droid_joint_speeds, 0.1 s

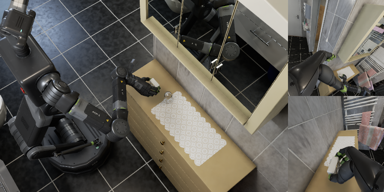R joints 38 53 -57 120 3 -103 154, 482 -339 154, 73 0 -68, -1 -100 0, 56, tips 15 10 125, 21 81 126, 4 81 125, -13 71 121, -27 75 109. L joints 123 31 -44 67 -73 92 -111, 392 95 772, -19 -82 -54, -98 21 1, 96, tips 15 12 123, 21 -106 124, 4 -106 125, -13 -107 122, -28 -104 102. Torso joints 343. Camera -55 -1005 1666, 26 38 -89, 80 -60 -2

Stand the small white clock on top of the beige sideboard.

[-0.08, -0.48, -0.18, -0.54, -0.35, 0.16, 0.10, 0.57, 0.000, 0.000, 0.000, 0.000, 0.000, 0.000, 0.000, 0.000, 0.000, 0.000, 0.000, 0.000, 0.000, 0.000, 0.000, 0.00, 0.00, 0.00, 0.00, 0.00, 0.00, 0.00, 0.00, 0.000, 0.000, 0.000, 0.000, 0.000, 0.000, 0.000, 0.000, 0.000, 0.000, 0.000, 0.000, 0.000, 0.000, 0.000, 0.000]
